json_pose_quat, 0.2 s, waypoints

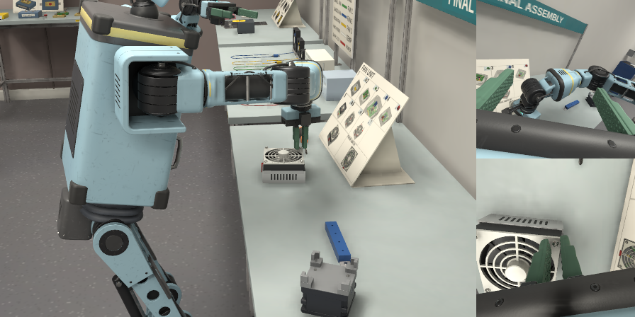R 510 45 79, 0 -1 -100, 100 -6 0, 14. L 386 216 461, 49 -87 -7, -86 -49 14, 110. Base. Camera -220 -1513 756, 29 87 -39, 94 -33 -2
{"right": {"position": [0.510, 0.045, 0.079], "rotation": [0.002, 0.727, 0.687, -0.001], "gripper": 0.014}, "left": {"position": [0.386, 0.216, 0.461], "rotation": [0.384, 0.655, -0.325, 0.564], "gripper": 0.110}, "base": [0.000, 0.000, 0.000]}

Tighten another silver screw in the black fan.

{"right": {"rotation": [0.001, 0.540, 0.842, -0.002]}, "left": {"position": [0.386, 0.216, 0.460]}}
